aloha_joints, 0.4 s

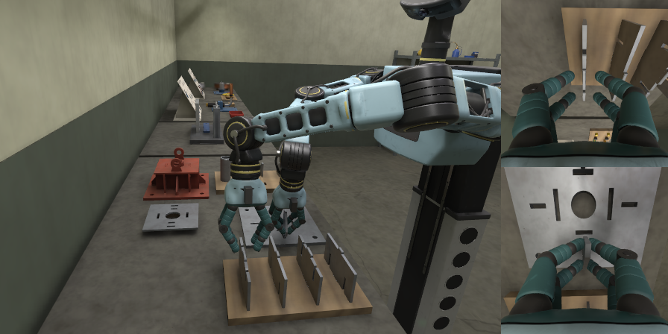R joints 81 -12 -104 60 85 -87 -105, 442 76 44, -1 -21 -98, -100 2 0, 0, tips 19 -6 130, 19 10 130, -19 8 130, -19 -8 130. L joints 104 30 -122 70 100 -78 36, 577 263 124, 0 21 -98, -100 0 0, 28, tips 19 22 131, 19 -22 131, -19 -22 131, -19 22 131. Torso joints 737. Base. Camera 659 820 498, -14 -93 -35, -99 14 3
[1.812, 0.529, -2.130, 1.228, 1.749, -1.359, 0.625, 0.25, 0.019, 0.022, 0.131, 0.019, -0.022, 0.131, -0.019, -0.022, 0.131, -0.019, 0.022, 0.131, 1.417, -0.213, -1.812, 1.042, 1.488, -1.524, -1.836, 0.00, 0.019, -0.006, 0.130, 0.019, 0.010, 0.130, -0.019, 0.008, 0.130, -0.019, -0.008, 0.130, 0.737, 0.000, 0.000, 0.000]

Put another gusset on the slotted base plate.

[1.812, 0.529, -2.130, 1.229, 1.748, -1.359, 0.625, 0.26, 0.019, 0.022, 0.131, 0.019, -0.023, 0.132, -0.019, -0.023, 0.132, -0.019, 0.022, 0.132, 1.401, -0.246, -1.809, 0.961, 1.502, -1.545, -1.943, 0.00, 0.019, 0.014, 0.118, 0.019, -0.021, 0.109, -0.019, -0.023, 0.109, -0.019, 0.021, 0.110, 0.737, 0.000, 0.000, 0.000]
